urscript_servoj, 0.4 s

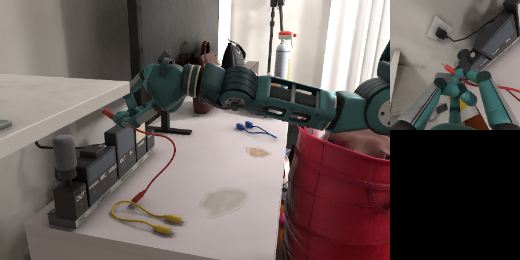R joints 21 12 91 140 7 38, 633 -235 199, 76 -38 -53, -49 21 -85, 14, tips 0 29 104, 7 4 148, -7 4 148. Torso joints 705. Base. Camera 688 456 405, -28 -90 -33, -96 30 0
servoj([0.3657, 0.2104, 1.5969, 2.4422, 0.1222, 0.6569])
rq_move(231)
set_thumb([0.000, 0.029, 0.104])
set_index([0.007, 0.004, 0.148])
set_middle([-0.007, 0.004, 0.148])
set_torso([0.705])
set_base([0.000, 0.000, 0.0000])

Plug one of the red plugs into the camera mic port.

servoj([0.3005, 0.2781, 1.4245, 2.5660, 0.4726, 0.5885])
rq_move(255)
set_index([-0.001, -0.001, 0.143])
set_middle([0.003, -0.002, 0.141])
set_base([0.000, 0.000, 0.0002])
